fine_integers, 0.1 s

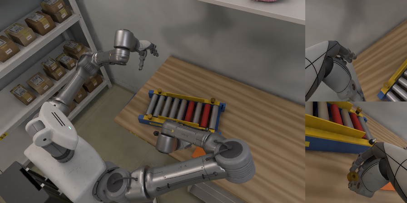R 447 -257 55, 0 0 -100, 94 -34 0, 17, tips 16 33 134, 27 68 135, 6 65 134, -12 47 60. L 641 67 348, 0 0 -100, -100 0 0, 104, tips 9 10 133, 25 -112 135, 7 -113 135, -11 -113 131. Base. Camera 59 -505 1103, 41 43 -80, 59 -80 -12
44656,-25667,5478,-25637,-18092,4,1722,1570,3286,13352,2745,6785,13544,642,6471,13449,-1155,4683,6010,64090,6750,34766,-22213,22211,50,10370,877,990,13309,2491,-11246,13485,652,-11255,13531,-1135,-11322,13129,0,0,0

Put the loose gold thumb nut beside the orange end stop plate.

44593,-25607,3178,-25645,-18103,14,245,1455,6099,12266,2314,4881,12836,615,5645,13080,-1158,4690,6012,64067,6753,34783,-22209,22214,30,10370,877,990,13309,2491,-11246,13485,652,-11255,13531,-1135,-11322,13129,-2,4,1
